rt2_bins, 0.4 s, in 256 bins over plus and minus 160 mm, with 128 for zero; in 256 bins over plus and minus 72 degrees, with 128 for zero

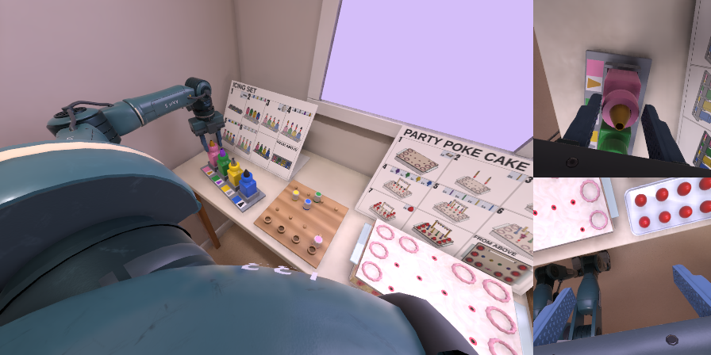R 300 -361 293, 0 0 -100, 0 -100 0, 110. L 414 567 119, 0 0 -100, 97 -26 0, 46. Base. Head 38 46. Camera 93 50 533, 55 43 -72, 62 -79 0

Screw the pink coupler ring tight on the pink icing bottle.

0 128 128 128 128 128 128 0 128 128 127 128 127 219 148 128 128 128 128 128
